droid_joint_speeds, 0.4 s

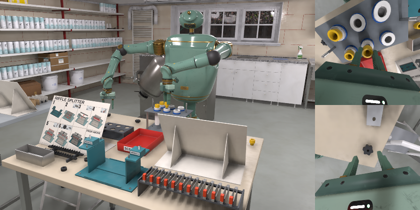R joints 73 86 -122 87 -101 47 -39, 256 -578 74, 0 0 -100, 46 -89 0, 56. L joints 88 3 -108 93 110 -86 78, 368 -45 207, 1 0 -100, 61 79 0, 30. Torso joints 510. Base. Camera 1939 570 663, -88 -38 -27, -40 92 1

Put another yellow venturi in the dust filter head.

[0.00, 0.00, 0.00, 0.00, 0.00, 0.00, 0.00, 0.49, -0.04, -0.01, -0.01, -0.03, -0.04, 0.02, -0.02, 0.76, 0.000, 0.000, 0.000, 0.000]
